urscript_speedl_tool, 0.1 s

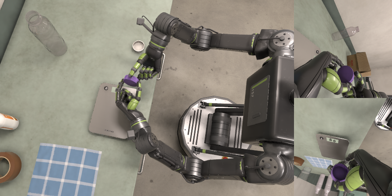R -49 773 271, -61 -2 -79, 14 98 -14, 36, tips 15 12 125, 15 80 126, 6 45 63, -10 43 55, -22 42 51. L -61 773 252, 20 -20 96, 90 -34 -26, 33, tips 15 -14 124, 15 -78 125, 6 -45 62, -10 -43 56, -22 -42 50. Camera 935, 0 97 25, 100 0 0

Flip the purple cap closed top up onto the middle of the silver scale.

speedl(in_tool([0.000, 0.000, 0.000, 0.00, 0.00, 0.00]), a=5) # right
rq_move(113) # right
set_thumb([-0.001, -0.051, 0.000]) # right
set_index([0.001, 0.041, 0.000]) # right
set_middle([0.000, 0.000, 0.040]) # right
set_ring([0.000, -0.030, 0.020]) # right
set_little([0.010, -0.020, 0.020]) # right
speedl(in_tool([0.000, 0.000, 0.000, 0.00, 0.00, 0.00]), a=5) # left
rq_move(209) # left
set_thumb([0.000, 0.000, 0.000]) # left
set_index([0.000, 0.000, 0.000]) # left
set_middle([0.000, 0.000, 0.000]) # left
set_ring([0.000, 0.000, 0.000]) # left
set_little([0.000, 0.000, 0.000]) # left
